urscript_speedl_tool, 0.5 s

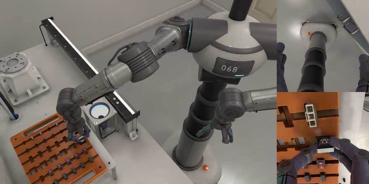R -185 704 387, 2 100 -9, 81 4 59, 11, tips 0 -10 96, 8 12 96, -8 12 97. L 241 673 378, 0 100 0, -99 0 14, 83, tips 0 50 96, 8 -49 97, -8 -49 97. Camera 857, 0 77 64, 100 0 0

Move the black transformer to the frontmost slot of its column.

speedl(in_tool([-0.003, -0.001, 0.015, -0.11, 0.13, 0.00]), a=5) # right
rq_move(255) # right
set_thumb([0.000, 0.000, 0.000]) # right
set_index([0.000, 0.000, 0.000]) # right
set_middle([0.000, 0.000, 0.000]) # right
speedl(in_tool([0.000, 0.000, 0.000, 0.00, 0.00, 0.00]), a=5) # left
rq_move(0) # left
set_thumb([0.000, 0.000, 0.000]) # left
set_index([0.000, 0.000, 0.000]) # left
set_middle([0.000, 0.000, 0.000]) # left
